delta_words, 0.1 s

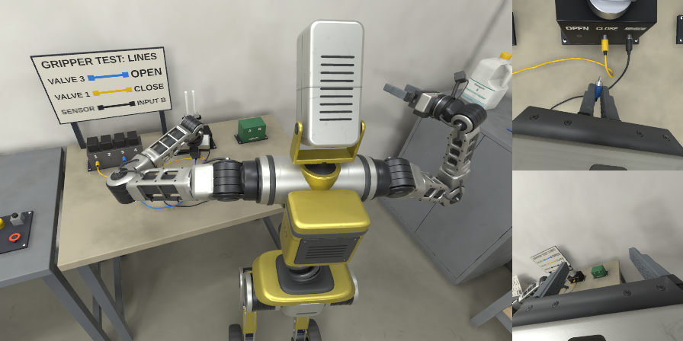R 462 409 837, -55 7 83, 82 24 53, 110. L -182 787 917, -5 92 38, 99 0 12, 12. Base. Camera 860, 5 68 73, 100 -7 0

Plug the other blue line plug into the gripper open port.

R right 0 L left 28 down 5 away 12 ccw 12 close 11 B500500500
